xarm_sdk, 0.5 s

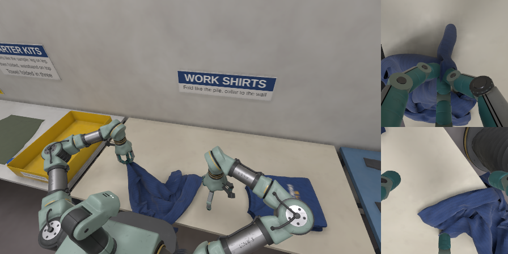R 362 -265 261, 0 0 -100, -35 94 0, 114, tips 0 -65 147, 56 33 146, -56 32 147. L 489 240 198, 0 0 -100, 86 51 0, 0, tips 0 4 148, 12 -6 149, -6 -5 149. Base. Camera -83 -312 1045, 72 22 -66, 26 -97 -4
right.set_servo_cartesian([362.4, -264.7, 260.9, 179.9, -0.2, -159.5])
right.set_gripper_position(680)
right.move_thumb(0.0, -64.8, 146.5)
right.move_index(56.1, 32.7, 146.4)
right.move_middle(-56.2, 32.5, 146.5)
left.set_servo_cartesian([489.3, 240.3, 197.9, -179.8, 0.2, 120.8])
left.set_gripper_position(2)
left.move_thumb(0.0, 3.8, 147.5)
left.move_index(11.5, -6.0, 148.7)
left.move_middle(-5.9, -4.8, 148.6)
base.move(0.0, 0.0, 0.0)

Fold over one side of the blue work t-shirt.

right.set_servo_cartesian([362.4, -264.2, 261.0, 179.9, -0.2, -159.5])
right.set_gripper_position(681)
right.move_thumb(0.0, -64.9, 146.5)
right.move_index(56.6, 32.9, 146.0)
right.move_middle(-56.5, 32.7, 146.4)
left.set_servo_cartesian([499.7, 287.5, 180.5, -180.1, 0.1, 135.2])
left.set_gripper_position(64)
left.move_thumb(0.0, -12.3, 137.9)
left.move_index(-10.6, 6.0, 134.8)
left.move_middle(13.6, 7.5, 134.3)
base.move(-0.1, -0.1, 0.0)
